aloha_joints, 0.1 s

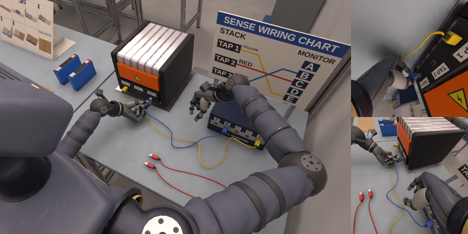R joints 81 40 -90 86 109 -59 -2, 533 -94 1006, -43 15 -89, 63 76 -18, 12, tips 15 28 124, 15 67 125, 6 43 74, -10 40 66, -22 39 59. L joints 0 9 -5 108 34 -60 154, 560 141 913, 85 -53 0, 2 4 100, 1, tips 15 -36 125, 16 -59 126, 7 -45 63, -10 -42 56, -22 -42 51. Torso joints 770. Base. Camera 35 -267 1692, 53 27 -80, 46 -89 1
[-0.001, 0.150, -0.084, 1.893, 0.586, -1.042, 2.683, 0.01, 0.015, -0.036, 0.125, 0.016, -0.059, 0.126, 0.007, -0.045, 0.063, -0.010, -0.042, 0.056, -0.022, -0.042, 0.051, 1.408, 0.694, -1.562, 1.495, 1.903, -1.022, -0.037, 0.13, 0.015, 0.028, 0.124, 0.015, 0.067, 0.125, 0.006, 0.043, 0.074, -0.010, 0.040, 0.066, -0.022, 0.039, 0.059, 0.770, 0.000, 0.000, 0.000]

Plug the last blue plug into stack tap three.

[0.015, 0.156, -0.085, 1.877, 0.600, -1.047, 2.674, 0.00, 0.017, -0.053, 0.119, 0.019, -0.043, 0.120, 0.007, -0.045, 0.063, -0.011, -0.043, 0.056, -0.022, -0.042, 0.051, 1.408, 0.695, -1.562, 1.496, 1.903, -1.022, -0.037, 0.13, 0.015, 0.028, 0.124, 0.015, 0.067, 0.125, 0.006, 0.043, 0.074, -0.010, 0.040, 0.065, -0.021, 0.039, 0.059, 0.770, 0.000, 0.000, 0.000]
